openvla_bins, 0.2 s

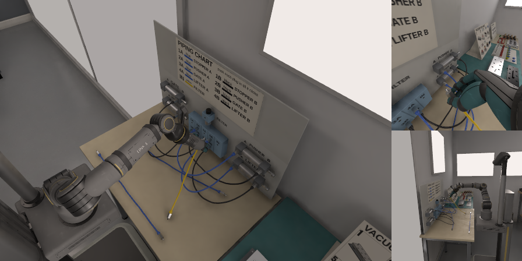R 20 47 1008, 19 9 98, 77 60 -21, 8, tips 13 29 104, 19 50 105, 4 50 104. Base. Camera 1058, 1 -66 -75

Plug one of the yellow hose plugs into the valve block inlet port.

133 133 146 123 121 134 0 128 128 128 128 128 128 128 128 128 128 128 128
